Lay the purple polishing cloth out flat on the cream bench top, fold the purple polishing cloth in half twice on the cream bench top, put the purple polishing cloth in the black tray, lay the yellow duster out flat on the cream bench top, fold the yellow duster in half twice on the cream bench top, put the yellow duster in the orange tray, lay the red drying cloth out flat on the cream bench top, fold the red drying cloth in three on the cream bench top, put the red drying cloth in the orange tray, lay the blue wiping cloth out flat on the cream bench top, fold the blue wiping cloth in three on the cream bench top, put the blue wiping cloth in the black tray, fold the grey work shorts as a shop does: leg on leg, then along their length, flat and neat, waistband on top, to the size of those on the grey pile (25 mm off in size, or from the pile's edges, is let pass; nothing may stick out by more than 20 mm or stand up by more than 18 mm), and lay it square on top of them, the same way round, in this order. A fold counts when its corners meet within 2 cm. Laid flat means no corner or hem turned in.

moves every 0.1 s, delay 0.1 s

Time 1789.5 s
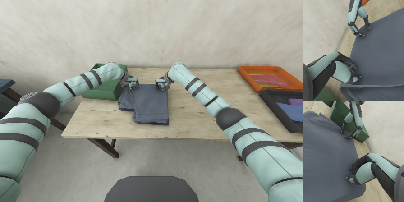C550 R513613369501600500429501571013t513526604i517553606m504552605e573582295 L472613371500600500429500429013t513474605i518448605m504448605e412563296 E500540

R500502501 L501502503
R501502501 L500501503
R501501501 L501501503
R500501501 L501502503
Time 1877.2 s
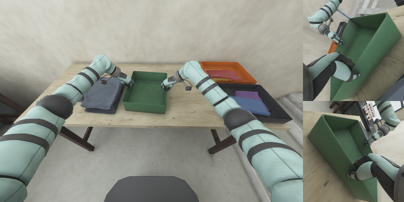C550 R524611368503597526400500510000t513535605i519547606m504547604e579581293 L463611374502597526400500510000t513469604i518457605m505456606e420568298 E500540

Rt500498500i500502500m500502500 Lt500502499i500498499m501498499
Rt500493499i500506499m500506500 Lt500506499i500493499m501492499
Rt500487500i500511499m500512501 Lt500511500i500486500m499487499
Rt500487500i500510499 Li500487501m499488500
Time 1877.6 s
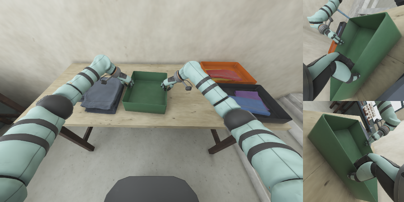C550 R524612368503597526400501510006t513532604i518550606m504551605e579581293 L463611374502597526400500510006t513471604i517454604m506453605e420568298 E500540

Rm500505500
Lm498497500
hold
hold
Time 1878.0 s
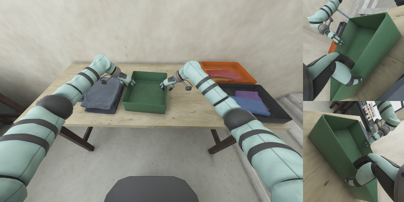C550 R524611368503597526400501510027t513520604i518559605m504560605e579581293 L463611374502597526400500510027t513480604i518441605m505441605e420568298 E500540

hold
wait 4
R501496498 L500497497
R501490497 L501492496
R500485497 L500486496
